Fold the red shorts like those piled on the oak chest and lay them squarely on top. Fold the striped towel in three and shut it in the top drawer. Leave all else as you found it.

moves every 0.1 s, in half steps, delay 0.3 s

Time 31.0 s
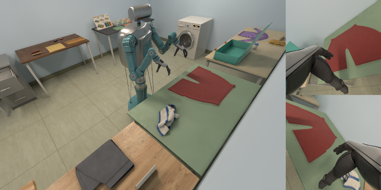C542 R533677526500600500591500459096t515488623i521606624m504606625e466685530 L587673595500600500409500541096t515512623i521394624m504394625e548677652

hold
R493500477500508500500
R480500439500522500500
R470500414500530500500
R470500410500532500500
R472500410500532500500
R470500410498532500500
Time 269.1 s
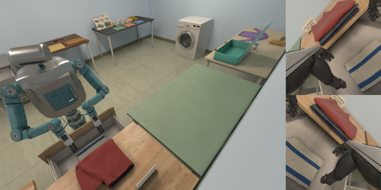C542 R351729377492599510567513427084t515497624i521596625m504596625e268695387 L391729413492599510433487573083t515502624i521404625m504404625e388697496

R500460500e502466520 L500460500e480464500
R500464500e503466522 L500462500e478466501
R500472500e501468524 L500472500e476466501
R500484500e501480524 L500484500e476478501
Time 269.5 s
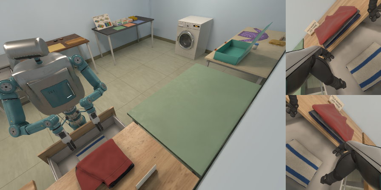C542 R351720377492599510567513427084t515497624i521596625m504596625e268687391 L391720413492599510433487573083t515502624i521404625m504404625e384689496

R498496500500500502500e502496518 L500496500e484494500
R500500500 Le494502499
L500500500
hold
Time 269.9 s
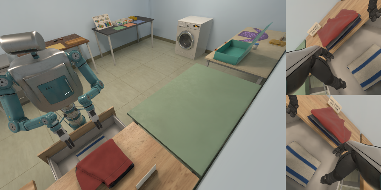C542 R351715377491599511567514427084t515497624i521596625m504596625e268683395 L391715413492599510433487573083t515502624i521404625m504404625e379685497

hold
R475502508497500497500
R452508515495500495500 L500500500500500502500
R441510519493500495500
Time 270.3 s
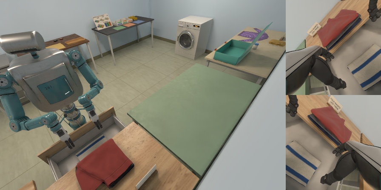C542 R351715377491599511567514427084t515497624i521596625m504596625e269683395 L391715413492599510433487573083t515502624i521404625m504404625e379685497

R443510519495500495500
R443510519495500495500
R440510518495500495500
R440508518495500495500
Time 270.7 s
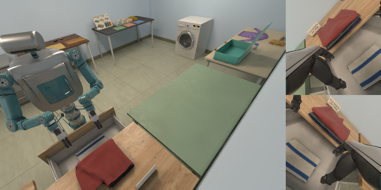C542 R341717380494600507567509426084t515497624i521596625m504596625e255685398 L391715413491599510433486573083t515502624i521404625m504404625e379685497

R440508518495500495500
R442510517495500495500
R442510517493500495500
R441510519493500495500e429476512
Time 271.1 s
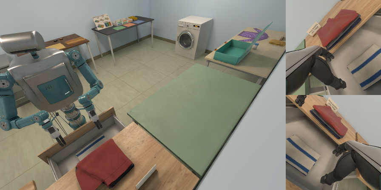C542 R329719384498600503567503426084t515497624i521596625m504596625e239684402 L391715413491599510433486573083t515502624i521404625m504404625e379685497

R441510519495500495500
R445512519495500495500
R447514520492500494500
R448514522490500492500
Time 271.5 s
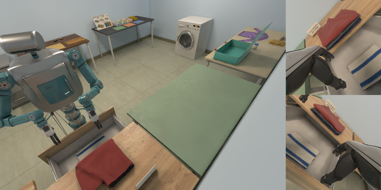C542 R316721388502600498567497426084t515497624i521596625m504596625e223679405 L391715413491599510433486573083t515502624i521404625m504404625e379685497

R445512521490500492500
R445510521492500494500
R448510522492500494500
R447512520492500492500e453456521
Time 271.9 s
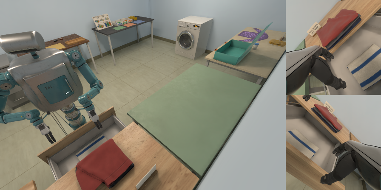C542 R305723392508599492567489426084t515497624i521596625m504596625e210672410 L391715413491599510433486573083t515502624i521404625m504404625e379685496

R449516520490500492500e458460524
R461530517490500492500e473478537
R475544516490502490500e487498550
R481552517487502489500e496510554
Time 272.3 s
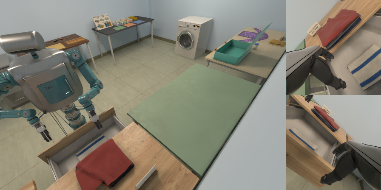C542 R294726396513598486566480428084t515497624i521596625m504596625e199662415 L391715413491599510433486573083t515502624i521404625m504404625e379685496

R481554515487500489500e502514553
R488558509490498492500
R495564503492500494500
R500566500494500493500
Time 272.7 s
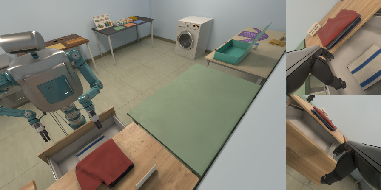C542 R288735400521595477564469429084t515497624i521596625m504596625e198663426 L391715413491599510433486573083t515502624i521404625m504404625e379685497

R502566500494500493500
R502564500493500495500
R503558497493500495500
R502536498
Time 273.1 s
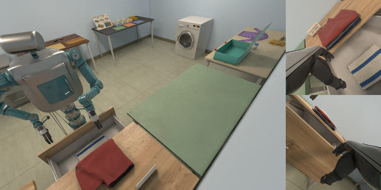C542 R287749400526592472562462432084t515497624i521596625m504596625e203670433 L391715413491599510433486573083t515502624i521404625m504404625e379685496

R500512500500500498500
hold
hold
R505506493
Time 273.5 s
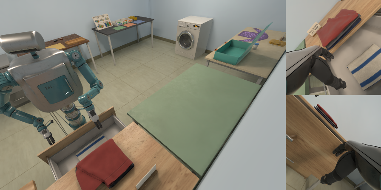C542 R288759400529590468561457433084t515497624i521596625m504596625e208675434 L391715413491599510433486573083t515502624i521404625m504404625e379685496

R510514488498500500500
R511516487
R510514488
R510510488
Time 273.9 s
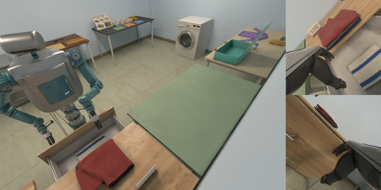C542 R289759399529590468561457433084t515497624i521596625m504596625e209676433 L391715413491599510433486573083t515502624i521404625m504404625e379685496

R510508490
R511504487
R513502485500500500500
R514502482
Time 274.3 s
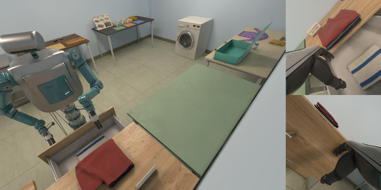C542 R290762396529590468561457433083t515497624i521596625m504594625e211678432 L391715413491599510433486573083t515502624i521404625m504404625e379685496

R516502480m501504500
R519500477
R521500475m501505499
R524502472500500500500
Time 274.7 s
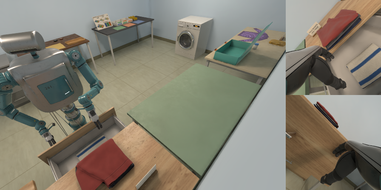C542 R293763394529590467560456434082t515497624i521596625m504593625e213679431 L391715413491599510433486573083t515502624i521404625m504404625e379685496

R529502467m500506499
R533500464m500506500
R534498462m500506500
R534498460
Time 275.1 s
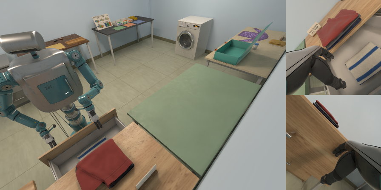C542 R297763389530590467560455434083t515497624i521596625m504594625e217682429 L391715413491599510433487573083t515502624i521404625m504404625e379685496

R534498460500500500500m500506500
R534498462
R534498462
R534498460
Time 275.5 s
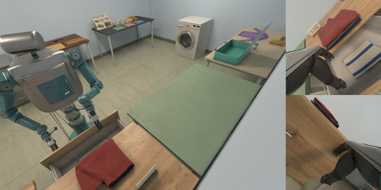C542 R304763382530590467560456434083t515497624i521596625m505595625e222684427 L391715413491599510433487573083t515502624i521404625m504404625e379685496

R534498460500500498500
R534498460
R532498460m499505499
R532498460
